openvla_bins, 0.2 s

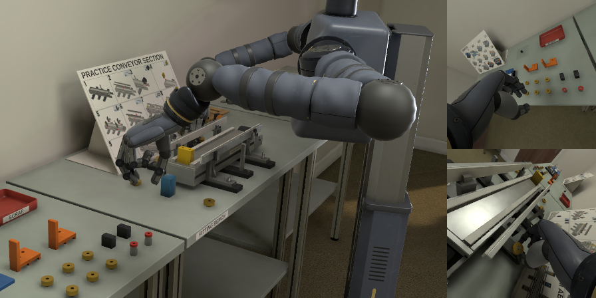R -76 -35 2013, -7 94 33, -27 30 -92, 7, tips 5 31 123, 17 63 125, 6 44 70, -10 41 63, -22 41 57. L -146 51 1213, -7 94 34, 100 8 -1, 21, tips 15 -28 125, 24 -65 125, 6 -64 125, -10 -40 66, -21 -39 60. Base. Camera 684, 7 -94 -33

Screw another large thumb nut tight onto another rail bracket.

129 128 129 128 128 128 37 125 110 132 125 146 133 128 128 128 128 128 128 128 128 128 128 128 128 128 128 128 56 128 128 128 128 128 128 128 128 128 128 128 128 128 128 128 128 128 128
